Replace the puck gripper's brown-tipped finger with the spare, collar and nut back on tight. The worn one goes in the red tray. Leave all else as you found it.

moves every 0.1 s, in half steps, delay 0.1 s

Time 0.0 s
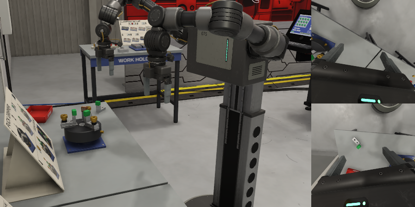C518 R437602682500600500562500421110e465503730 L501596558500600500561500421110e556520533

hold
B502500504
B506500513
B512500527
R498500493 L500502494 B517501540
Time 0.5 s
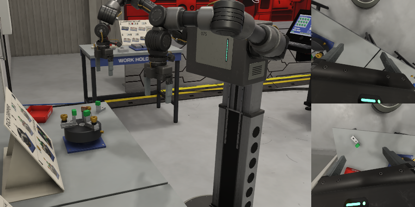C518 R436602678500600500563500423110e463503727 L503596555500600500563500423110e557520531

B523501552
B527502561
R502500494 L502502494 B531502569
B533502575
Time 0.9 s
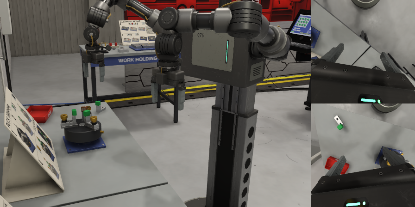C518 R427602645500600500575500434110e448503702 L513596535500600500575500434110e568520521

B535502577
B535503579
B535503578
L504500499 B532502571
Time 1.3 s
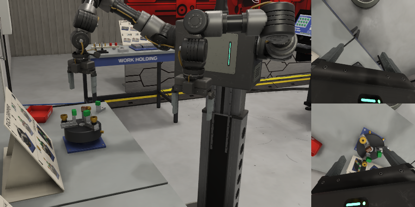C518 R423602603500600500587500450110e431503658 L529596512500600500586500450110e589520509

L503498503 B530502565
B525502557
B521501547
L499498504 B515501533
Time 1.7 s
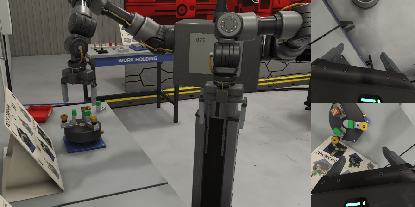C518 R428602562500600500595500468110e425503618 L550596494500600500595500467110e609520503

R498498506 B509501521
L497498505
R497498510
hold
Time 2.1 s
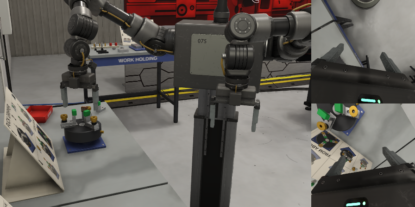C518 R431602549500600500597500474110e425503604 L557596488500600500596500474110e616520501

hold
hold
R501504513500504500460
R496506536500510500460
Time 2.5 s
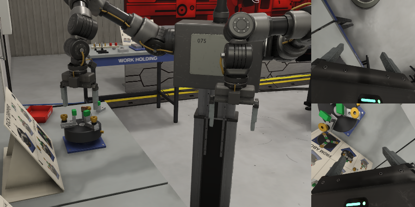C518 R431602550500600500597500474110e425503605 L557596489500600500596500474110e616520501

R493512564500516500460
R490514582500520500460
R490520597500526500460
R489522603500528500465
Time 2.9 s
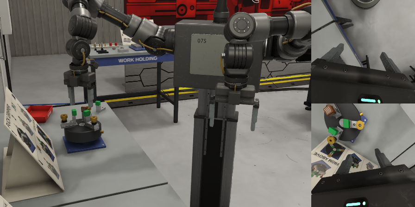C518 R429605563500600500593500463061e421506615 L557596489500600500596500474110e616520501

R490522607502530501500
R489522609502528501500e496532607
R490522607502528501500e510514600
R491520603502528501500e520498595
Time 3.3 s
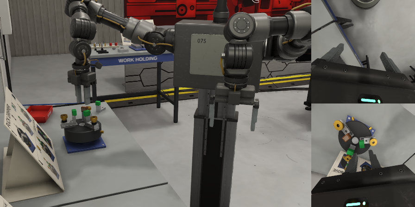C518 R427609583500600500584500446033e417516636 L557596489500600500597500474110e616520501

R492518589502524501500e522494579
R494514575502520501500
R493512556502516501500
R495508540500512500500
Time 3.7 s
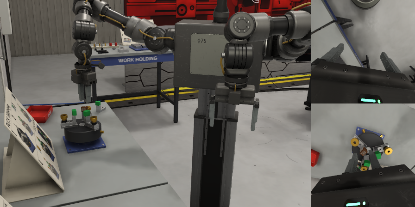C518 R426612598500600500576500435033e421514652 L557596489500600500597500474110e616520501

R497504526500506500500 L498500499
R500502516
R500500506 L502500501
hold
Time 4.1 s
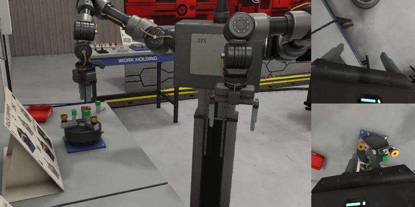C518 R425614604500600500572500431033e424512657 L557596489500600500596500474110e615520501

hold
L500500500
hold
R501500502500508500500
R504498507500522500500
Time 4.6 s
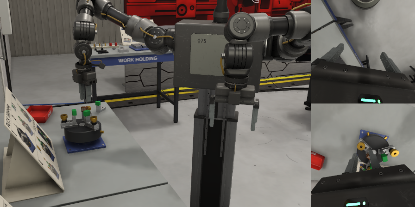C518 R425614604500600500572500431033e424512657 L557596489500600500597500474110e616520501

R505504512500532500500
R507516514500536500500
R505532512500530500500
R503544505500518500500
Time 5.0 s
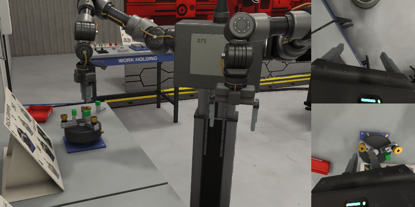C518 R426615606500600500558500419033e425512658 L557596489500600500597500474110e616520501

R501546502500508500500
R499538502
R500524500
hold
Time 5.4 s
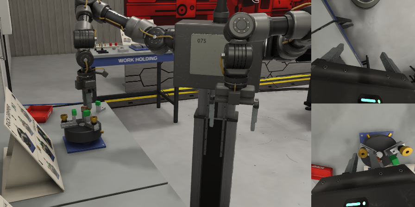C518 R426623607500600500551500414033e422517656 L557596489500600500597500474110e616520501

hold
hold
hold
R500500500500500500467
hold
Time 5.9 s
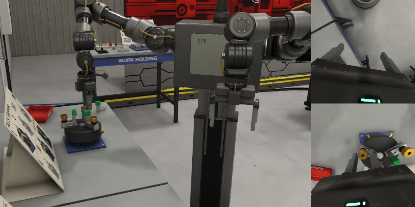C518 R426624607500600500551500414033e421518656 L557596489500600500597500474110e616520501

hold
hold
R502500501500492500500
R502498501500450500500
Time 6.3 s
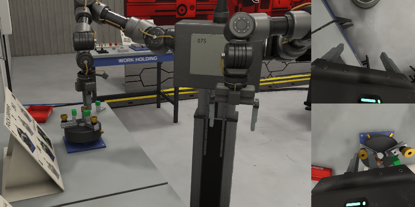C518 R426624607500600500551500414026e421518656 L557596489500600500597500474110e616520501

R502498501500404500500
R502498501500374500500
R502498501500368500500
R502498501500368500500
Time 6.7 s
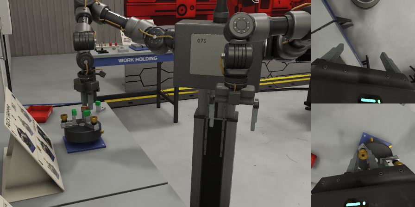C518 R426624607500600500587500451026e421518656 L557596489500600500597500474110e616520501

R500498500500366500500
R500498500500366500500
R500498500500368500500
R500498500500368500500
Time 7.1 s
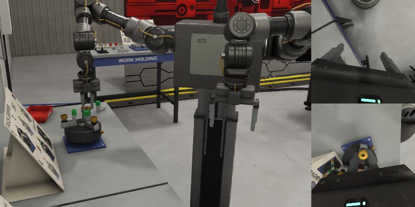C518 R426624607500600500593500537026e421519656 L557596489500600500597500474110e616520501

R500498500500366500500
R500498500500366500500
R500498500500366500500
R498498499500366500500
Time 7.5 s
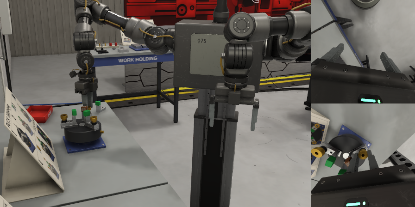C518 R427624607500600500540500592026e421519657 L557596489500600500596500474110e616520501

R498498499500366500500
R498498499500368500500e499510504
R498498499500368500500
R498498499500368500500
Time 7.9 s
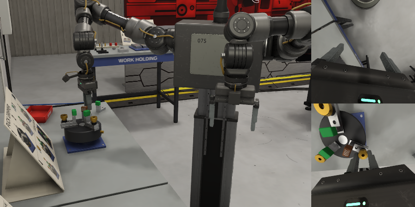C518 R427624607500600500444500583026e421520657 L557596489500600500597500474110e616520501

R499498498500366500500
R501498498500366500500
R501498498498366499500
R501498498498368499500
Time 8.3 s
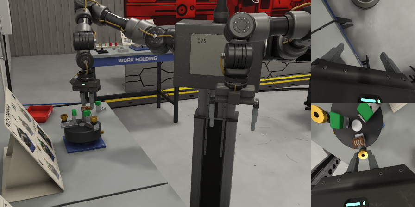C518 R426624607500600501400500508026e420521657 L557596489500600500597500474110e616520501

R501498498498366499500
R501498498500368500500
R501498498500366500500
R501498498500368500500
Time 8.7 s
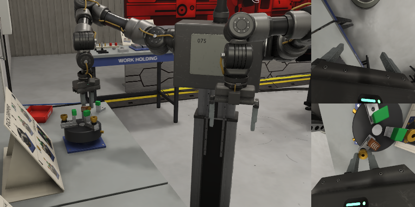C518 R426624607500600500431500428026e421521658 L557596489500600500597500474110e616520501

R501498498501380498500
R502498499501420498500
hold
R502498501500492500500
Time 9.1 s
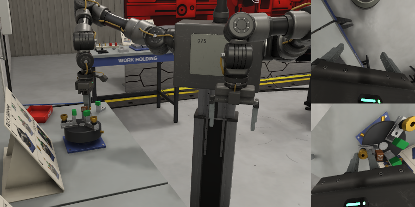C518 R426624607500600500500500400026e420521658 L557596489500600500597500474110e616520501

hold
hold
hold
R502498499500500500510
R502498499500500500507
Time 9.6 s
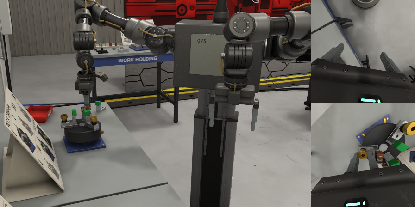C518 R426624607500600500504500400026e421521658 L557596489500600500597500474110e616520501

hold
hold
R500500500500528500500
R499500502500574500500
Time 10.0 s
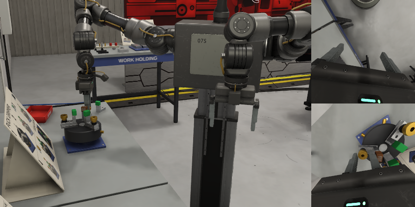C518 R427624607500600500503500400033e421521658 L557596489500600500597500474110e616520501

R499500502500614500500e501500504
R499500502500630500500
R500500500500634500500
R500500500500634500500
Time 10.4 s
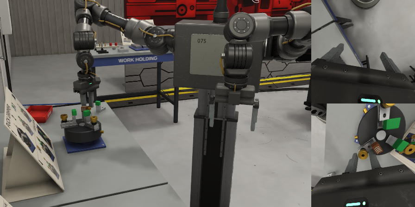C518 R426624607500600500444500417033e421521658 L557596489500600500597500474110e616520501

R502500501500634500500
R500500500500634500500
R500500500502634501500
R500500500502634501500
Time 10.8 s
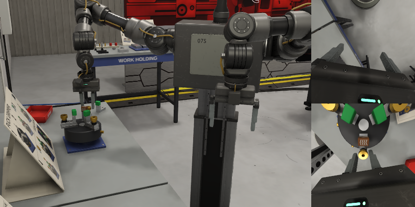C518 R426624607500600500400500503033e421520658 L557596489500600500597500474110e616520501

R502500501500634500500
R500500500499634502500
R500498500499632502500
R500498500500632500500e500504500
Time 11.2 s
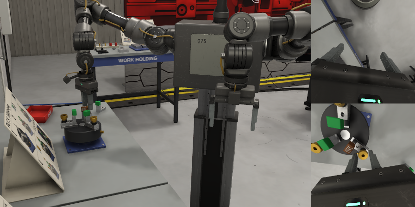C518 R426624607500600500432500573033e421520657 L557596489500600500597500474110e616520501

R500500500500632500500
R500500500500634500500
R502500501502632501500
R502500501500632500500
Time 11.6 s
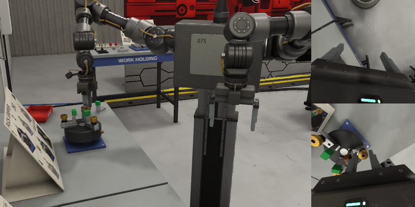C518 R426624607500600500525500597033e421520657 L557596489500600500597500474110e616520501

R502500501500632500500
R500500500500634500500
R500500500500634500500
R500500500500634500500
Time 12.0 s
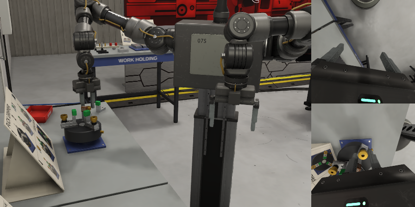C518 R426624607500600500586500552033e421519657 L557596489500600500597500474110e616520501

R500500500500634500500
R501500498500632500500
R500500500500606500500
R500500500500560500500
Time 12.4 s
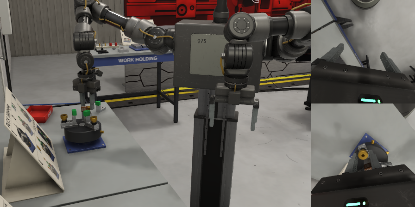C518 R426624607500600500594500465033e421518656 L557596489500600500597500474110e616520501

hold
hold
hold
R502500501500498500467
hold
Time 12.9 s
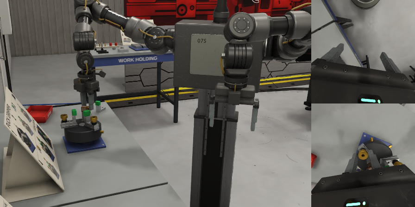C518 R426624607500600500582500442033e421518656 L557596489500600500597500474110e616520501

R502498501500500500500
hold
R502498501500474500500
R502498501500426500500
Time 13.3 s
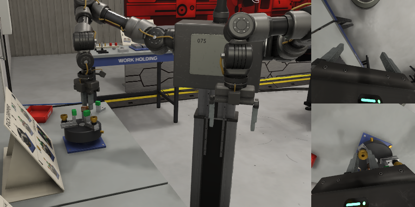C518 R426624607500600500582500443027e421518656 L557596489500600500597500474110e616520501

R502498501500386500500
R502498501501368498500
R502498501501366498500e498508506
R502498501500366500500
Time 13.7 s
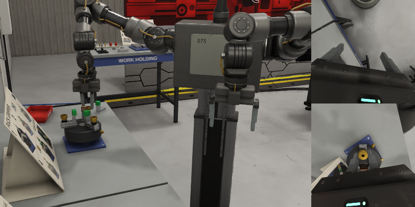C518 R426624607500600500599500513027e421518656 L557596489500600500597500474110e616520501

R502498501500368500500
R502498501500368500500
R500498500501366498500
R500498500501366498500
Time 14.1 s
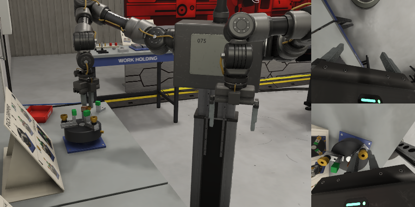C518 R426624607500600500561500579027e421519657 L557596489500600500597500474110e616520501

R500498500500368500500
R500498500500366500500
R500498500500366500500
R500498500500366500500
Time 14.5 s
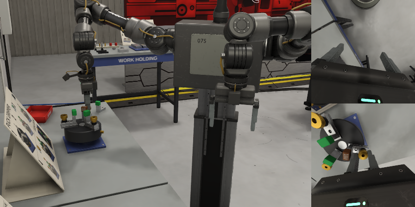C518 R426624607500600500466500594027e421520657 L557596489500600500597500474110e616520501

R500498500500368500500
R500498500500368500500
R500498500500366500500
R500498500500368500500e500506508
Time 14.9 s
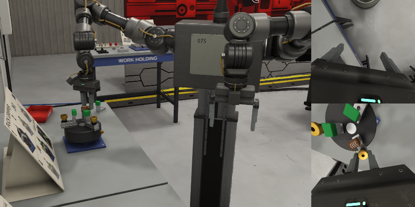C518 R426624607500600500405500532027e421520657 L557596489500600500597500474110e616520501

R500498500500366500500
R502498501501366498500
R502498501501368498500
R502498501501368498500
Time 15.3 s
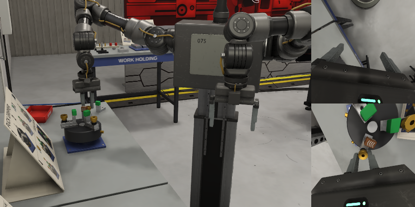C518 R426624607500600500415500447027e421521658 L557596489500600500597500474110e616520501

R502498501501366498500
R502498501501366498500
R502498501500394500500
R502498501500440500500
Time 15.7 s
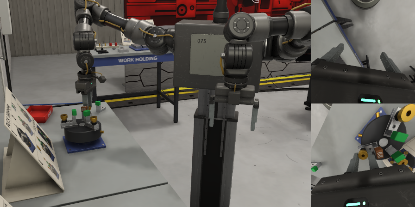C518 R426624607500600500487500401027e421521658 L557596489500600500597500474110e616520501

hold
hold
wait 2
R502498501501500498510
R502498501500500500506
